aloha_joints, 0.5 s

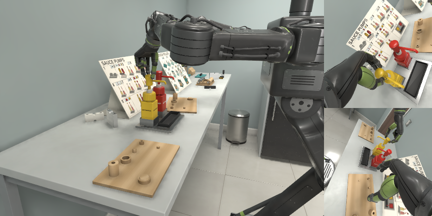R joints 96 71 -82 108 115 -71 -31, 428 -250 241, 0 0 -100, 38 92 0, 83, tips 14 -2 124, 23 96 126, 6 95 126, -10 40 66, -22 39 59. L joints 90 33 -78 95 76 -67 26, 541 46 222, 0 -1 -100, -78 63 -1, 28, tips 15 -25 124, 24 -67 125, 6 -69 125, -10 -42 60, -22 -41 54. Torso joints 454. Base. Camera 232 896 372, 27 -91 -31, -96 -29 0
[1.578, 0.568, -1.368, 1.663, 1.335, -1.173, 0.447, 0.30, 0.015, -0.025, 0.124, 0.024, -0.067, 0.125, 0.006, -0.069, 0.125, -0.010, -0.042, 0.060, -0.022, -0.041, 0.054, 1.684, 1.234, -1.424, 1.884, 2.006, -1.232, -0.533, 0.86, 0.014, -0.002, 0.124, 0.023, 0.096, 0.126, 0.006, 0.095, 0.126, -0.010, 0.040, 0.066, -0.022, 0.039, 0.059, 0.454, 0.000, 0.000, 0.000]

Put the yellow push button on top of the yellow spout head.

[1.576, 0.570, -1.368, 1.662, 1.335, -1.172, 0.444, 0.43, 0.014, -0.016, 0.125, 0.024, -0.078, 0.125, 0.006, -0.078, 0.126, -0.010, -0.041, 0.062, -0.021, -0.040, 0.056, 1.684, 1.234, -1.424, 1.884, 2.006, -1.232, -0.533, 0.86, 0.015, -0.002, 0.125, 0.023, 0.096, 0.126, 0.006, 0.096, 0.126, -0.010, 0.040, 0.066, -0.021, 0.039, 0.059, 0.454, 0.000, 0.000, 0.000]
